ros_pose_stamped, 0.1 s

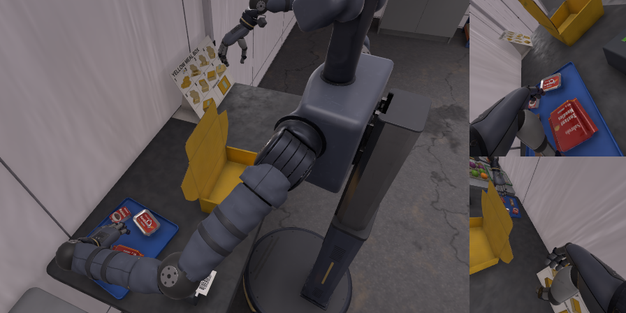R 501 -260 1151, -5 2 -100, 72 70 -2, 45, tips 15 17 124, 21 77 125, 4 77 125, -12 77 121, -28 79 109. L 498 486 856, 14 3 -99, -25 97 0, 96, tips 15 21 118, 21 -115 119, 4 -116 120, -12 -116 116, -28 -113 96. Base. Camera -77 636 1759, 38 -56 -73, -85 -53 -3
right_pose: {position: {x: 0.5012, y: -0.2598, z: 1.1508}, orientation: {x: -0.390, y: -0.920, z: -0.001, w: 0.026}}
right_gripper: {position: 0.0447}
right_thumb: {thumb_x: 0.0155, thumb_y: 0.0172, thumb_z: 0.1241}
right_index: {index_x: 0.0212, index_y: 0.0767, index_z: 0.1252}
right_middle: {middle_x: 0.0041, middle_y: 0.0769, middle_z: 0.1252}
right_ring: {ring_x: -0.0123, ring_y: 0.0771, ring_z: 0.1212}
right_little: {little_x: -0.0279, little_y: 0.0790, little_z: 0.1091}
left_pose: {position: {x: 0.4981, y: 0.4857, z: 0.8559}, orientation: {x: -0.126, y: 0.990, z: 0.009, w: 0.070}}
left_gripper: {position: 0.0960}
left_thumb: {thumb_x: 0.0148, thumb_y: 0.0211, thumb_z: 0.1176}
left_index: {index_x: 0.0211, index_y: -0.1147, index_z: 0.1187}
left_middle: {middle_x: 0.0039, middle_y: -0.1157, middle_z: 0.1197}
left_ring: {ring_x: -0.0124, ring_y: -0.1161, ring_z: 0.1163}
left_little: {little_x: -0.0284, little_y: -0.1128, little_z: 0.0962}
base: {forward: 0.0000, left: 0.0000, turn_left: 0.000}

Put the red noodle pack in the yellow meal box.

right_pose: {position: {x: 0.5011, y: -0.2598, z: 1.1508}, orientation: {x: -0.390, y: -0.920, z: -0.001, w: 0.026}}
right_gripper: {position: 0.0446}
right_thumb: {thumb_x: 0.0156, thumb_y: 0.0177, thumb_z: 0.1240}
right_middle: {middle_x: 0.0042, middle_y: 0.0764, middle_z: 0.1251}
left_pose: {position: {x: 0.4983, y: 0.4869, z: 0.8436}, orientation: {x: -0.126, y: 0.990, z: 0.008, w: 0.070}}
left_thumb: {thumb_x: 0.0149, thumb_y: 0.0214, thumb_z: 0.1175}
left_index: {index_x: 0.0211, index_y: -0.1152, index_z: 0.1186}
left_middle: {middle_x: 0.0034, middle_y: -0.1153, middle_z: 0.1197}
left_little: {little_x: -0.0284, little_y: -0.1128, little_z: 0.0963}
